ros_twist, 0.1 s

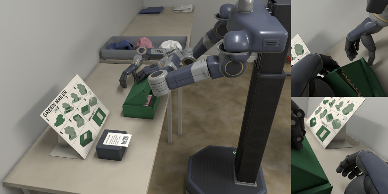R 623 -99 56, -8 48 -87, 68 66 30, 52, tips 15 13 125, 21 80 126, 4 81 125, -13 81 121, -28 83 109. L 504 -55 117, 30 3 -95, -95 -10 -30, 74, tips 16 -4 124, 21 -93 125, 4 -94 124, -12 -94 121, -27 -88 109. Base. Camera 205 1098 812, 22 -80 -56, -97 -21 -8

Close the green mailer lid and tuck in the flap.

right_twist: {linear: {x: 0.000, y: 0.000, z: 0.000}, angular: {x: 0.00, y: 0.00, z: 0.00}}
right_gripper: {position: 0.054}
right_thumb: {thumb_x: 0.000, thumb_y: 0.000, thumb_z: 0.000}
right_index: {index_x: 0.000, index_y: 0.000, index_z: 0.000}
right_middle: {middle_x: 0.000, middle_y: 0.000, middle_z: 0.000}
right_ring: {ring_x: 0.000, ring_y: 0.000, ring_z: 0.000}
right_little: {little_x: 0.000, little_y: 0.000, little_z: 0.000}
left_twist: {linear: {x: 0.000, y: 0.000, z: 0.000}, angular: {x: 0.00, y: 0.00, z: 0.00}}
left_gripper: {position: 0.039}
left_thumb: {thumb_x: 0.009, thumb_y: -0.059, thumb_z: -0.009}
left_index: {index_x: -0.005, index_y: 0.030, index_z: -0.001}
left_middle: {middle_x: -0.001, middle_y: 0.019, middle_z: -0.001}
left_ring: {ring_x: 0.000, ring_y: 0.000, ring_z: 0.000}
left_little: {little_x: 0.002, little_y: 0.010, little_z: 0.007}
cmd_vel: {linear: {x: 0.000, y: 0.000}, angular: {z: 0.00}}
